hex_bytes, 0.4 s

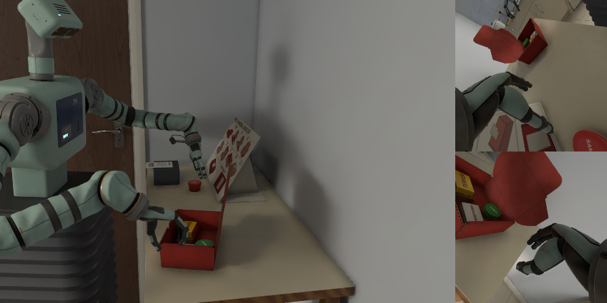R -125 472 814, 20 98 -1, 92 -19 35, 40, tips 12 13 104, 18 66 105, 3 65 105. L -96 500 1405, 20 98 5, -30 1 95, 81, tips 13 9 104, 18 -85 106, 3 -87 105. Base. Camera 610, 1 28 96, 100 -3 0

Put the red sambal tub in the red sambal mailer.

808804800800800800813800800800800800800800800800737BD08367D47F4770000800800800800800800800800800800800800
